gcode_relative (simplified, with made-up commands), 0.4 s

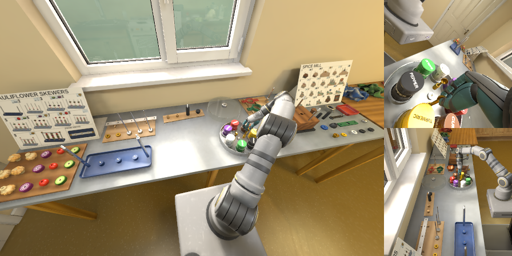R 414 -261 88, 0 7 -100, 10 99 7, 3, tips 13 31 104, 17 46 106, 3 46 105. Base. Camera 16 142 636, 64 -13 -75, -20 -98 0

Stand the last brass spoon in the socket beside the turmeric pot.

G91 G1 X0.2 Y-0.3 Z-12.4 A0.0 B0.0 C0.0 S0.0
